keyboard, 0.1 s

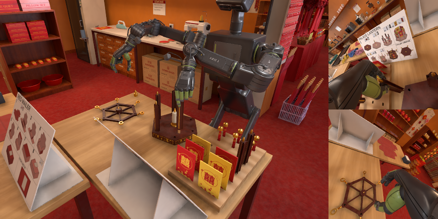R -237 382 1108, 0 100 -1, -96 0 -28, 52, tips 15 13 124, 24 81 126, 6 80 125, -10 40 66, -21 39 59. L 67 421 787, 0 100 0, 30 0 95, 5, tips 15 -32 124, 16 -60 126, 7 -45 63, -10 -43 56, -22 -42 51. Base. Camera 626, 0 50 87, 100 0 0

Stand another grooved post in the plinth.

L> a5 f1 w5 q4 x5
